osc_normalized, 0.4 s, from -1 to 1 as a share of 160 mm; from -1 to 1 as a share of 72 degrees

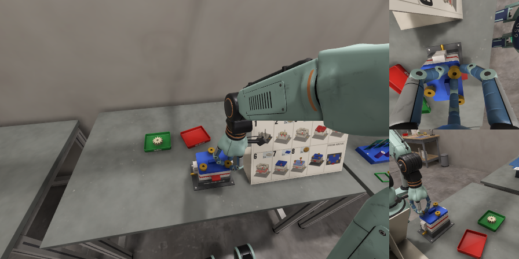R 338 -16 130, -1 0 -100, -71 71 0, 25, tips 0 -20 146, 18 10 147, -18 10 147. Base. Camera 56 188 619, 69 -19 -70, -27 -96 0

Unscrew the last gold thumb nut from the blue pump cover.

[-0.001, 0.001, 0.066, 0.000, -0.001, -0.545, 0.50, 0.000, -0.025, 0.002, 0.024, 0.011, 0.002, -0.022, 0.018, 0.002, 0.000, 0.000, 0.000]
